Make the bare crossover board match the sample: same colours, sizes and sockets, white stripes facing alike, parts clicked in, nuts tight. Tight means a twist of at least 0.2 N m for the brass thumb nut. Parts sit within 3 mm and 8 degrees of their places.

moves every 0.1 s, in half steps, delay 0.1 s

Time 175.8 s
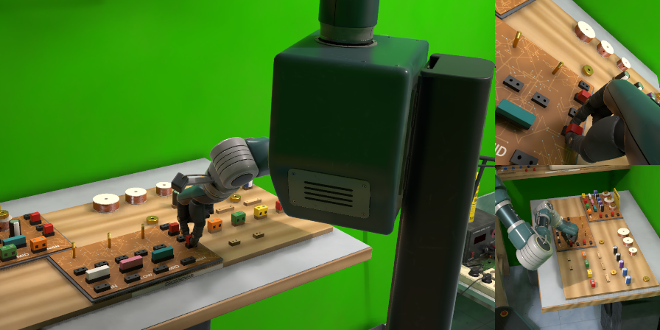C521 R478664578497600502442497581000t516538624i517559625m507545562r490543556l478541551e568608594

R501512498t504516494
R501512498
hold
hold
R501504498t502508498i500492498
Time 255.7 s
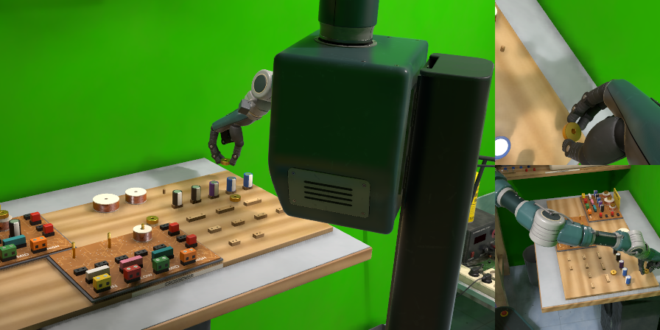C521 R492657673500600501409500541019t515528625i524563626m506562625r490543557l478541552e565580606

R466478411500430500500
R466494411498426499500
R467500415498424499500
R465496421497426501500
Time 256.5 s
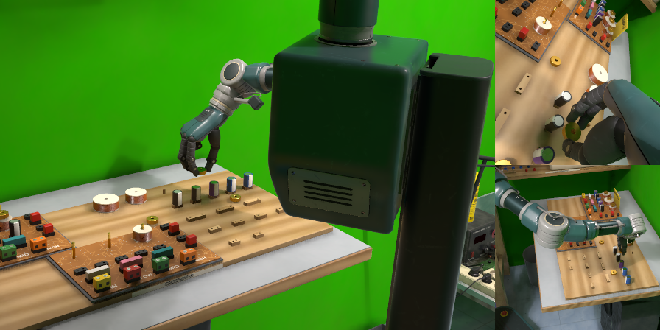C521 R478653641500600501418500443019t515528625i524563626m506562625r490543556l478541551e558587606

R469496427498426499500
R469496427501426498500
R470498425501426498500
R470500425501426498500e431516492
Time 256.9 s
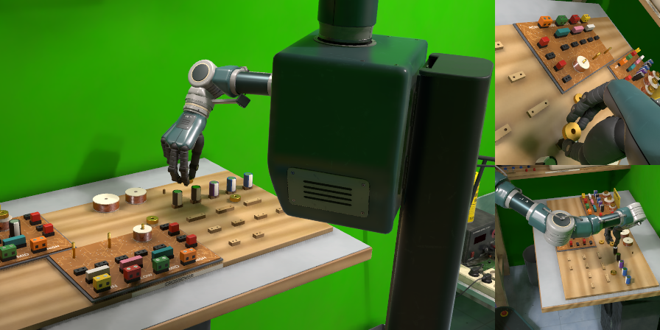C521 R471653626500600501458501409019t515528625i524563626m506562625r490543556l478541551e546593605

R468498424498426499500
R467496422498426499500
R467498415500426500500
R466500409500428500500
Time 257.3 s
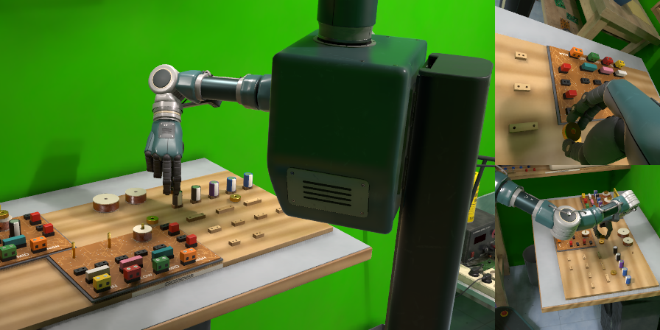C521 R464652611500600500510500401019t515528625i524563626m506562625r490543556l478541551e533597603

R464500404501428498500e433498485
R463500406501434498500e432482488
R465502415500442500500e436478490
R474510433500460500500e449488488
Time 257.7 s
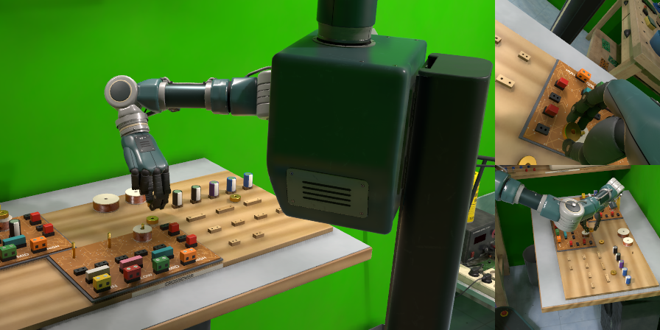C521 R457653592500600500556500417019t515528625i524563626m506562625r490543556l478541551e520597600

R483516456
R492516479500496500500
hold
hold
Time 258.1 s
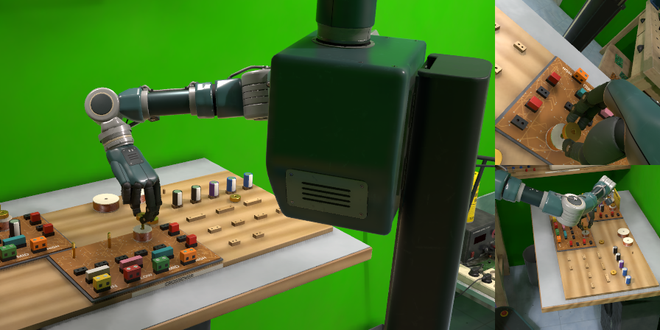C521 R453656585500600501567500426019t515528625i524563626m506562625r490543556l478541551e513596598

Ri498495498m501497499
hold
hold
Re499518491
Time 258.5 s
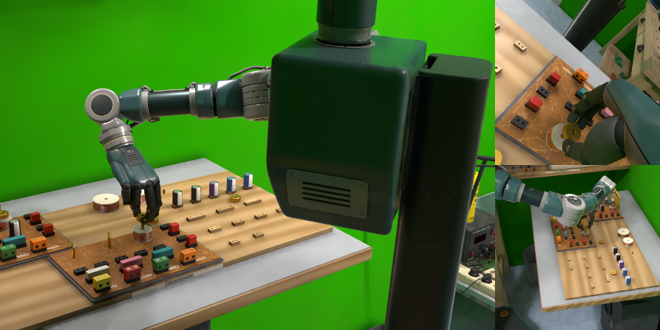C521 R453656585500600500567500425019t515528625i523563625m507562625r490543556l478541551e513596598

Re501532484
Re500536481
R501498496500500500500e499532483
Re498524487
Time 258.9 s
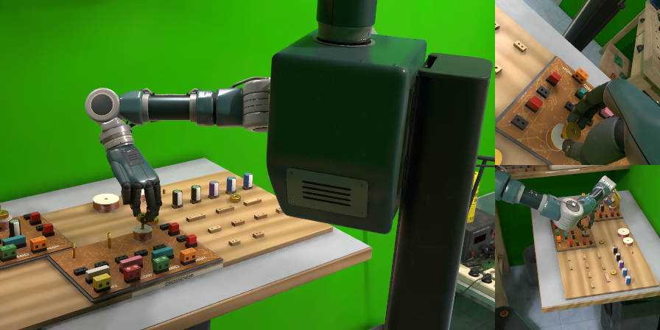C521 R453656585500600500567500425019t515528625i523563625m507562625r490543556l478541551e513601596

hold
hold
R501500498
R502502501
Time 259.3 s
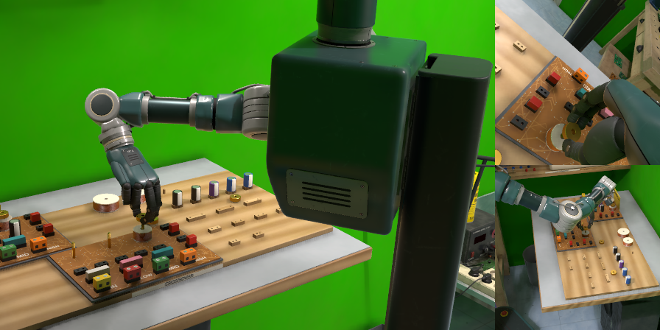C521 R453656585500600500567500425019t515528625i523563625m507562625r490543556l478541551e513604594

R501504503e497492503
R502504501e498488506
R501504498e496488505
R503508497e497492503
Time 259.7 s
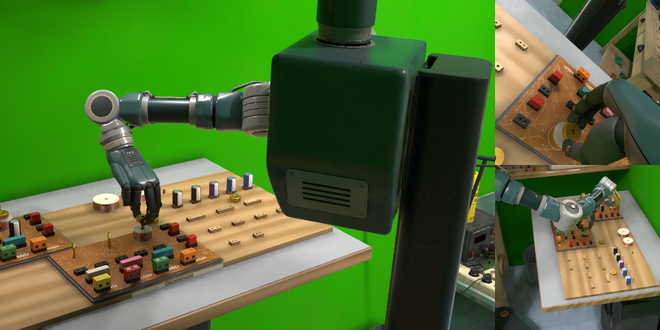C521 R453657585500600500567500425019t515528625i523563625m507562625r490543556l478541551e513603595

R503508499e497492503
hold
hold
R501496498498500499500
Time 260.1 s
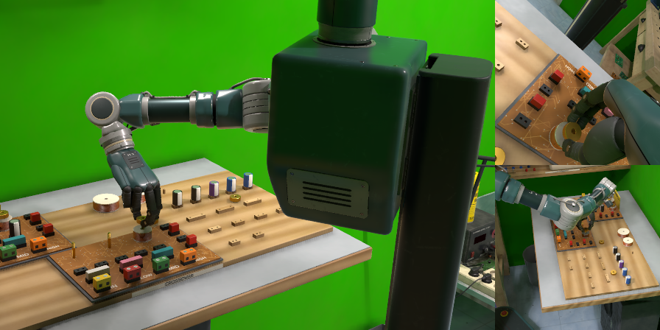C521 R453658586500600500567500425019t515528625i523562625m507562625r490543556l478541551e513601595

R501490498e498488506
R501490498500500500500
hold
hold
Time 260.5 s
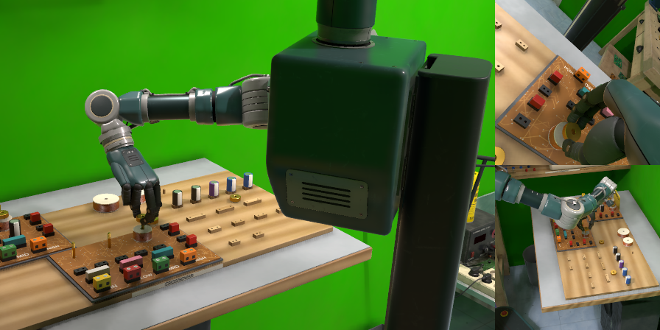C521 R453657586500600499567500425019t515528625i523563625m507562625r490543556l478541551e513600596

hold
hold
R503500497499500502500e499492504
R502502494e499490504
R502504494e497490503
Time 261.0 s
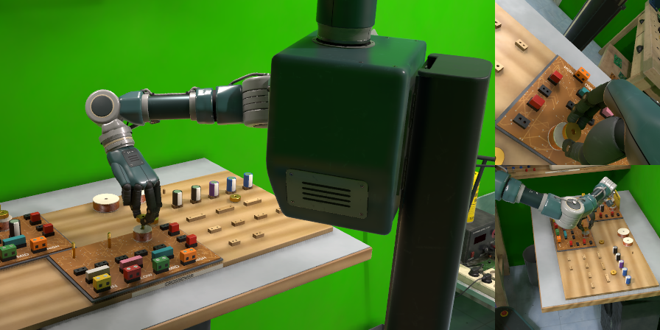C521 R453657586499600499567500425019t515528625i523563625m507562625r490543556l478541551e513599597

R502506494
R501506496t500510497i500496499m499497499
R501504498
hold
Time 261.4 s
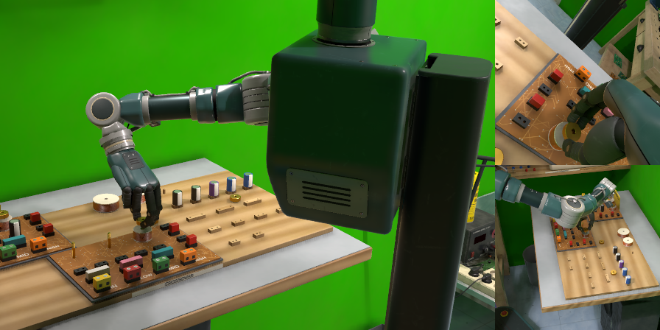C521 R453658585499600499567500425019t515529624i524563625m506562625r490543556l478541551e513598597

hold
hold
R503502497501506498500t502512497i499493498m500495498
R503504497503514499500m500494498
R503504497503526499500
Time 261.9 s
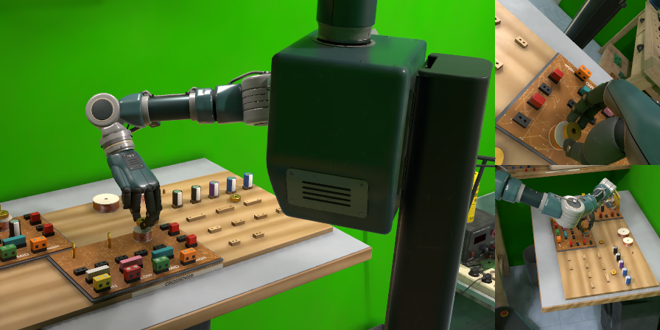C521 R453659585500600499566500425018t515529624i524563625m506563625r490543556l478541551e513598597

R503500497502540501500t502513496
R503500497500558500500
R503498497499576502500
R503498497499592502500
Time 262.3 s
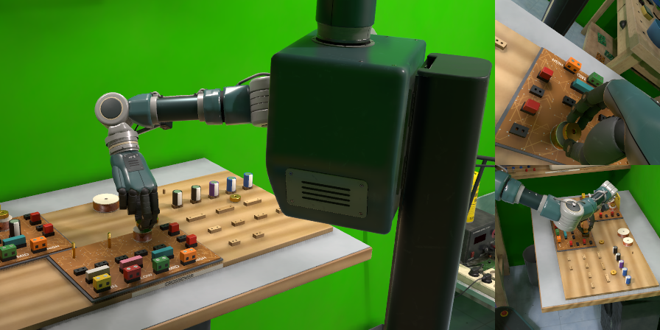C521 R453659585500600501543500410018t514529624i524562625m506562625r490543556l478541551e518599598

R503498497499602502500e589492525
R501498496500608500500
R501498496500608500500
R503498497499606502500
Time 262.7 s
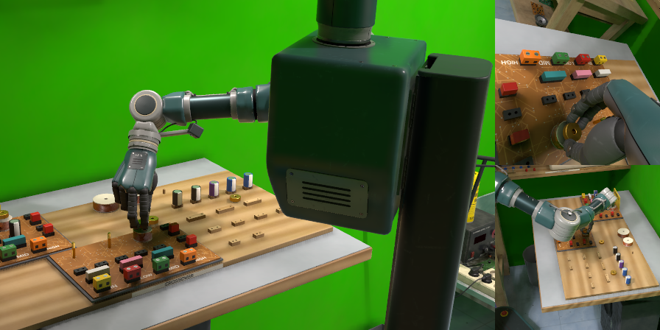C521 R453659585500600501476501403018t514529624i524562625m506562625r490543556l478541551e535598603

R503498497499604502500
R503498497499596502500
R501500496501584503500t504513497
R501500496502578501500e534492498
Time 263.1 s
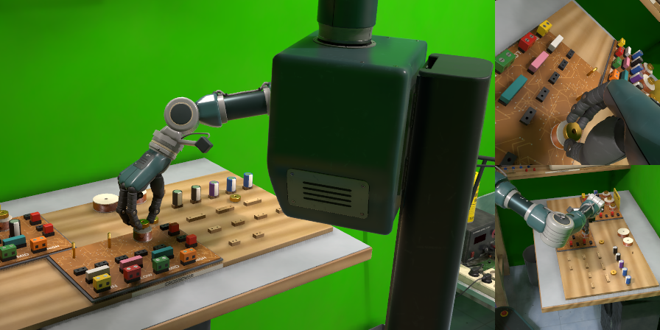C521 R453659585501600500418501443018t514530624i524562625m506563625r490543556l478541551e551592605

R502500494500578500500e530524487
R500500494499580502500e528558473
R501500496499586502500e521582461
R501500496502596501500
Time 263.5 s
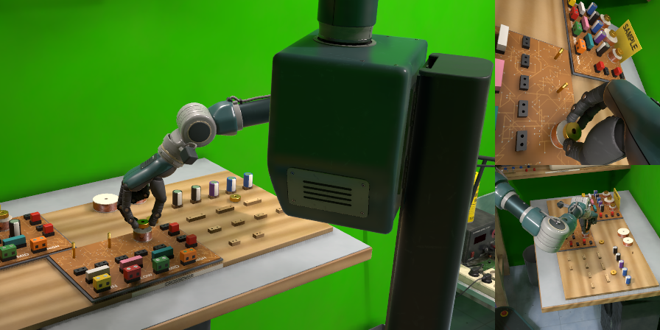C521 R453659585500600500400500495018t515530624i524562625m506563625r490543556l478541551e557596603

R501500496502606501500
R499500496502610501500
R499500497500610500500
R499500497501608498500
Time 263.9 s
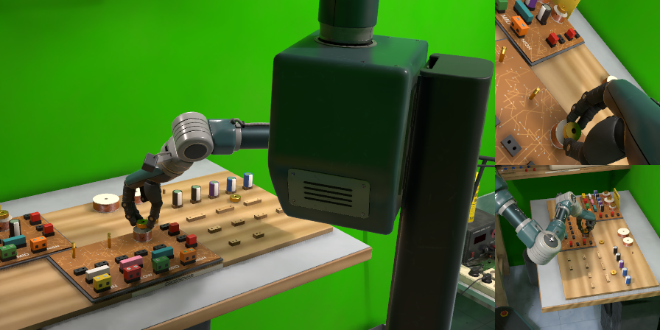C521 R453659585499600500421500561018t515530624i524563625m506563625r490543556l478541551e554615593

R501500498503600499500
R501500498503582499500
R501498498503558499500e449526464
R501498498501530498500
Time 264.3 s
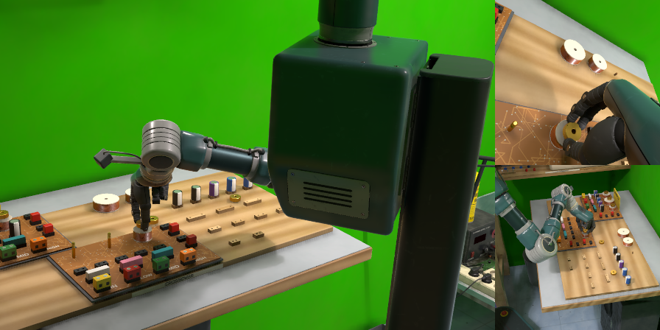C521 R453660585499600500477500597018t515529624i524562625m506562625r490543556l478541551e539630579

hold
hold
R501500498502494501500t503510497i498494499m500495498
R501500498502486501500t501504499i499498499m500498499
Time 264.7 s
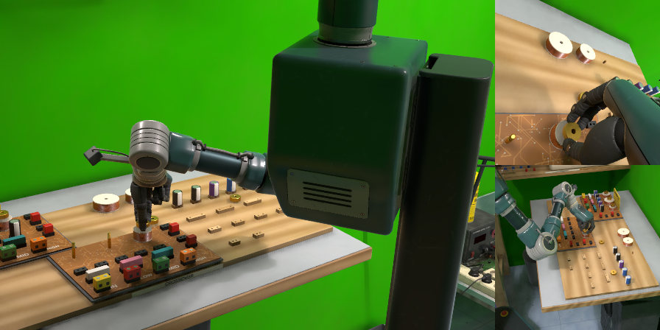C521 R453659585500600500490500600018t515529624i524562625m506562625r490543556l478541551e535631577

R501498496500468500500t500499500i500501500m500501500
R501500496500448500500i501501500m500502500
R501500498500424500500t499499500i501502500m500502500
R501498496500406500500t499498500i500502500m500502500e577430567
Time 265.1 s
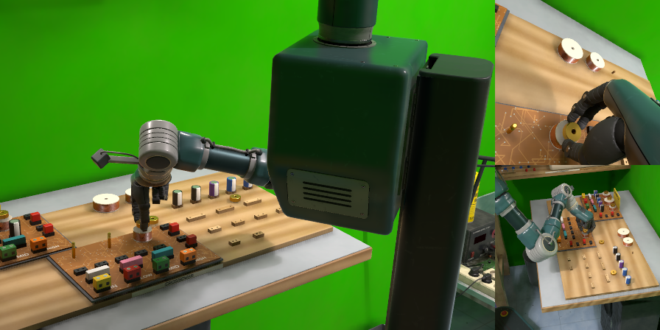C521 R453660585500600501469499595021t516527624i524564625m506563625r490543556l478541551e541628581

R501498496500396500500t499495500i500505500m500506500r500499501l500500501
R503498497500392500500t500494500i499507500m500507500r500498503
R501498496498394499500t500496500r500497505l501498505
R501498496498398499500r500498506l501499503
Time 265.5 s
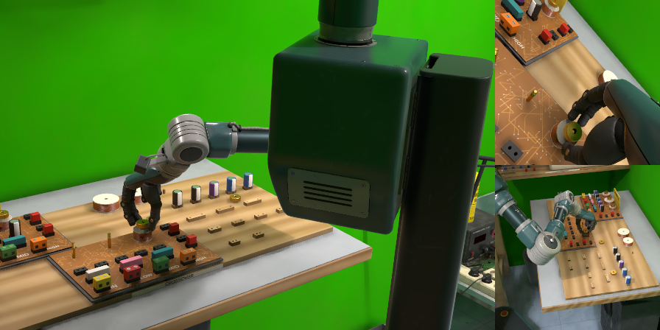C521 R453660585501600501415500553030t515523624i524569625m506569625r490542557l478541552e554613594

R499498497497406501500r500500504l501497504e503408547
R499496497497414501500r500500504l501498503e488410544
R501496503499422502500r500500502l501499503e477434531
R501498503499424502500r500500502
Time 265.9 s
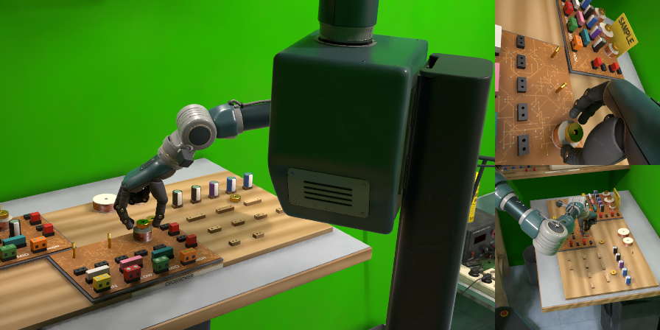C521 R453660585501600501401501488035t515521624i524572625m506571625r490541563l479538557e556595604

R503498499497424501500r500500502
R501498496498418499500l500500501
R499498496500406500500
R499498496500398500500l500501501
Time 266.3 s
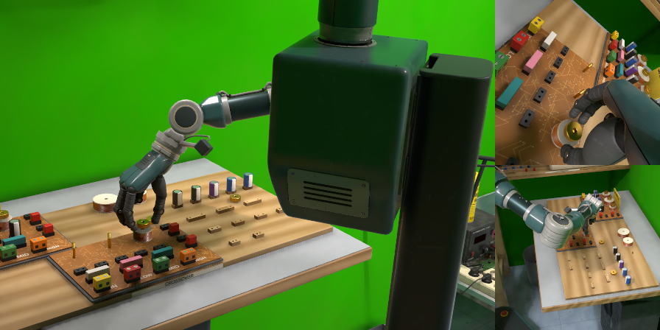C521 R454660585500600501421501438035t515521624i524572625m506572625r490540566l479538558e550593605

R499498496498394499500
R501498496500392500500e402518483
R501498496500392500500
R503498499501402498500
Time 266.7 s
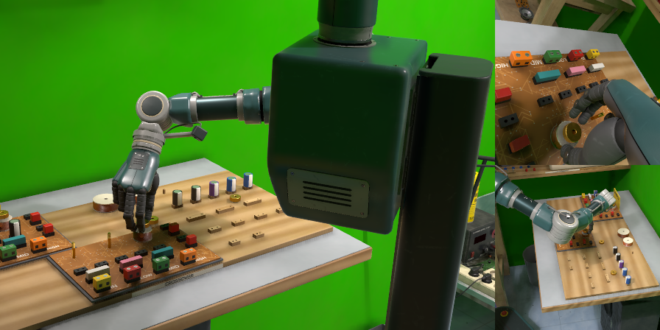C521 R453660585499600500483500401035t515521624i524572625m506572625r490540566l479539559e533600602

R503498497501418496500
R503498499503444499500
R503498499503472499500
hold
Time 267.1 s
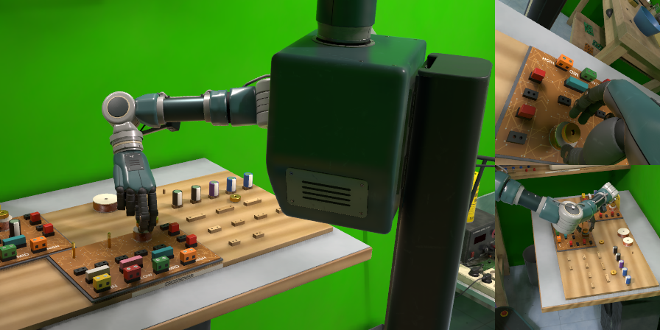C521 R453659585499600499540499408035t515521624i524572625m506572625r490540566l479539559e519600598

hold
R501500498
Rt500505500i500495500m500495500
R501502498502506501500
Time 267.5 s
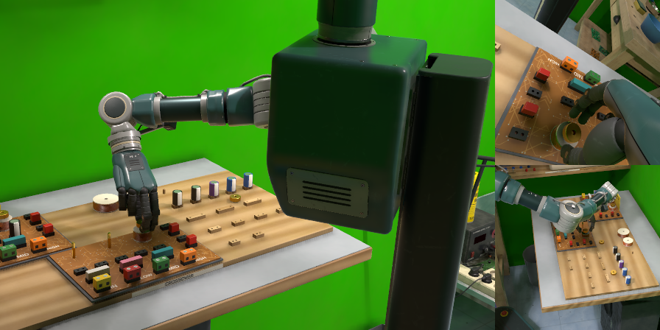C521 R453659585500600500543500410035t515521624i524572625m506572625r490540566l479539559e518600598

R501504498502508501500t500505500i500495500m500495500
R503502499500508500500t500504500i500495500m500495500
R503500499500506500500t500504500i500495500m500495500
R501498496500504500500t500504500i500495500m500495500
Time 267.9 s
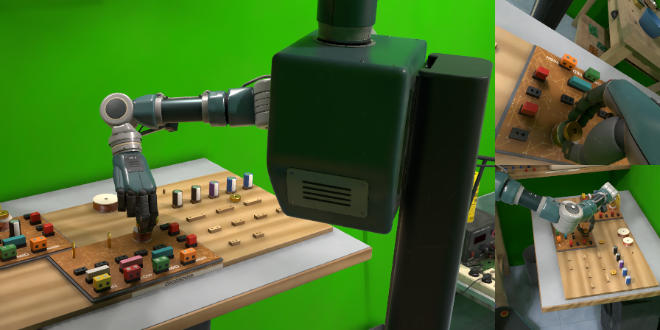C521 R453660585500600500539500408024t515527624i524566625m506566625r490540566l479539559e519600598

R501498496500506500500t500501500i500499500m500499500
R501498496500508500500t501508498i499497499m500497498r500500499l500500499
R501500498500516500500t502515496i499494498m500494497r500500497l500500497
R501498498500528500500t502520494i499492497m500491496
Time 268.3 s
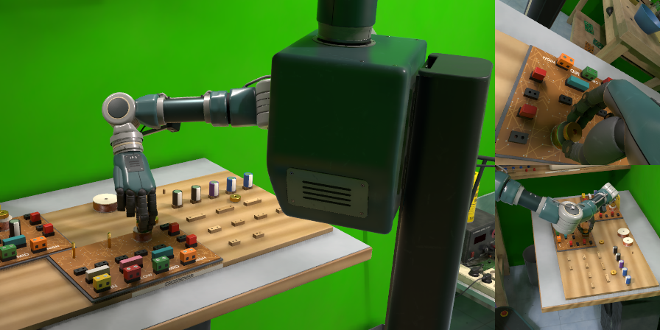C521 R453660585500600500535500406021t515527625i524563626m506563626r490540566l479539559e520600598

R501498496500546500500i499492497m500492497r500500497
R501498496502568501500t502519494i498490497m500491496r500500497l501501498e560494517
R501498496501586503500i498491498m499491497r500500497l501501498
R501498498499600502500r500500497l501501498
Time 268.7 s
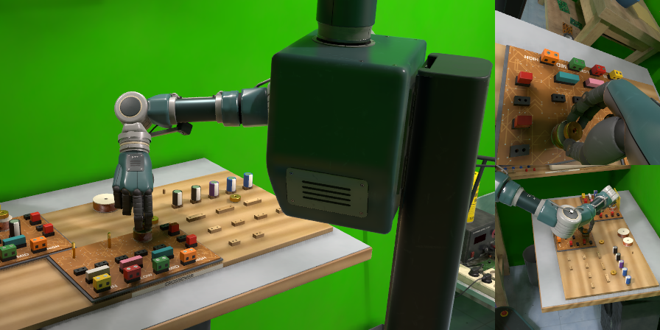C521 R453660585501600501504501400018t514530624i524562625m507563625r490540562l479540556e527600601

R501498498499606502500r500500497l500500498
R501500498500608500500
R501500498499604502500r500501497l500500498e571460515
R501500498501592503500
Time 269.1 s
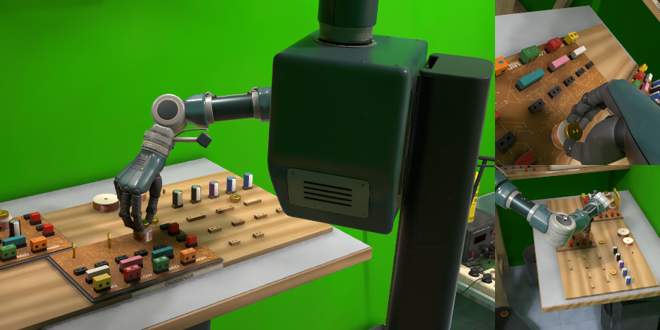C521 R453660585501600501437501422018t514530624i524562626m506562625r490540559l479540553e545596604

R501500498501582503500e541482503
R499500496500578500500t503518494r499501499l500501499e535514490
R499500496498580499500e530546478
R499502496500582500500e526574464
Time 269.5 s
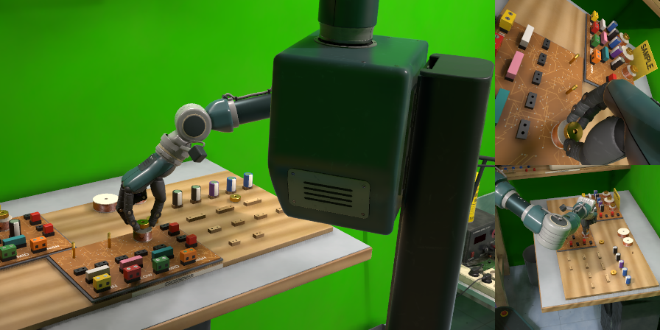C521 R453660585500600501404500473017t514530624i524562626m506562625r490541557l479541552e555593605

R501500498502592501500i499491497r500501499l500501499e515588454
R500500500502602501500
R500500500500610500500
R500500500500612500500
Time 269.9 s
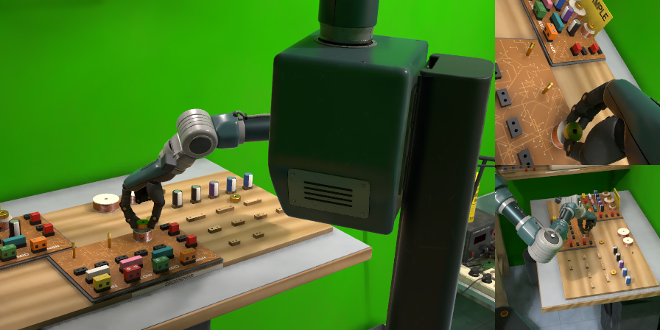C521 R453660585500600500406500535017t514529624i524562626m506562625r490542556l478542551e557609596

R501500498501612498500
R501500498501608498500
R501500498501592498500t504520494r500501500
R501500496501572496500
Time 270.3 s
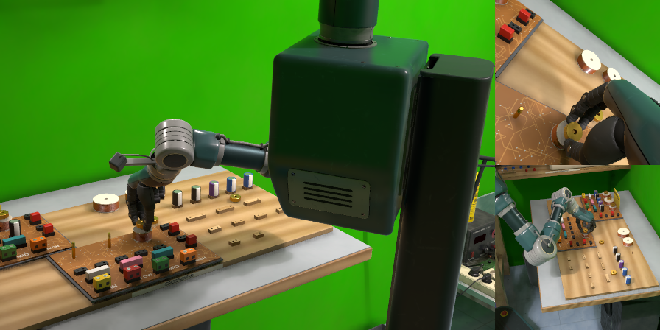C521 R453660585499600500457500590017t514529624i524561625m506561625r490542556l478542551e545627582

R501500496501542496500
hold
hold
R503500497501494498500t504516496i498493498m500494498
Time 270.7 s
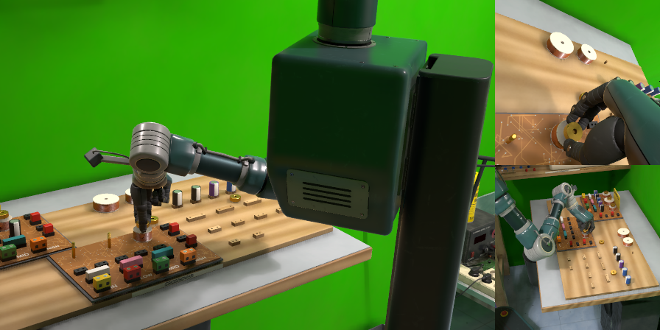C521 R453660585499600500490499599017t514529624i524561625m505562625r490543556l478542551e536633575

R503500497500486500500t501506499i499497499m500498499
R503500499500468500500t499500500i500501500m500501500e529482528
R501500498500450500500t499499500m500501500
R501500498501424498500t499498500i500501500m500502500
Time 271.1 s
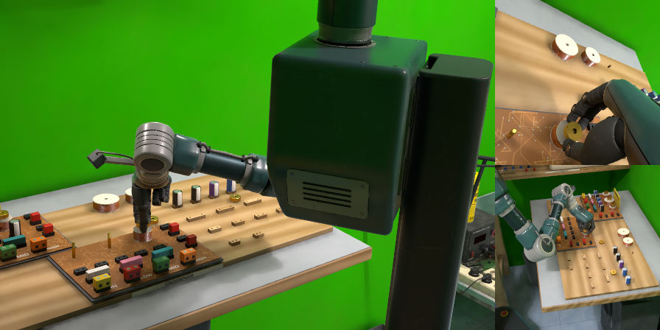C521 R453660585500600501479499598019t515528625i524563626m505562625r490543556l478542551e539631577

R501500498500404500500t499498500i500502500m500503500
R501498496500394500500t500496500i500506500m500506500r500499501l500499501e577414573
R501496496500394500500t500494500i500508500m500508500r500498503l500498503
R501496496498396499500t501496500m501506500r500499503l501498505
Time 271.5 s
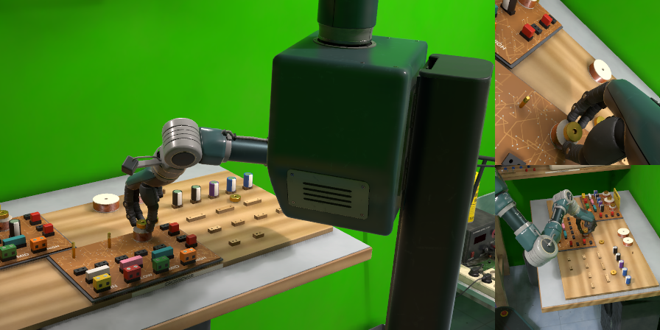C521 R453661586500600501426500568025t514525625i524565626m505566625r490543556l478542551e552619589

R500498494497398501500r500498506l500499503
R499498496497404501500r500500504l501498503e504404552
R499496497497414501500r500499503l501498503e485408546
R501496503499422502500t500501500r500500502e476428534
